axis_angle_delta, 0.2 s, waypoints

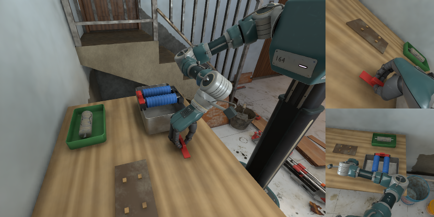R 478 30 28, 0 1 -100, 100 3 0, 10, tips 15 34 124, 24 59 125, 6 58 125, -10 40 66, -22 40 59. Camera 646 364 432, -23 -79 -57, -96 29 -1

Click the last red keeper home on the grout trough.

position: 0.0 0.0 0.0; gripper: 0.0; thumb: 0.1 1.4 -0.4; index: -0.1 -0.6 -0.2; middle: 0.0 -0.5 -0.3; ring: 0.0 0.0 -0.3; little: 0.1 0.0 -0.2
